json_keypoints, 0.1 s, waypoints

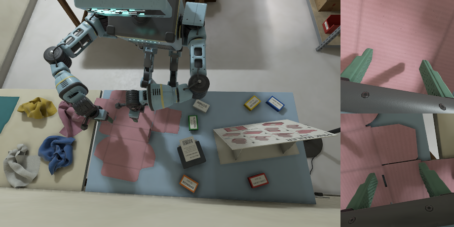R 599 -170 47, 0 6 -100, 5 -100 -6, 71. L 524 6 42, 0 -14 -99, -100 -4 0, 80. Base. Camera 809 312 980, -32 -12 -94, -20 98 -6
{"right": {"points": [598.9, -177.6, 166.7, 596.8, -124.9, 49.7, 601.5, -215.5, 44.1]}, "left": {"points": [523.1, 21.9, 160.9, 473.7, 3.7, 42.0, 573.6, 7.6, 41.9]}, "base": [0.0, 0.0, 0.000]}

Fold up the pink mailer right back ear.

{"right": {"points": [628.5, -191.1, 142.9, 638.2, -138.8, 26.1, 621.6, -227.9, 20.1]}, "left": {"points": [523.8, 22.1, 130.2, 474.5, 4.2, 11.3, 574.4, 6.3, 11.5]}, "base": [-0.1, 0.2, 0.000]}
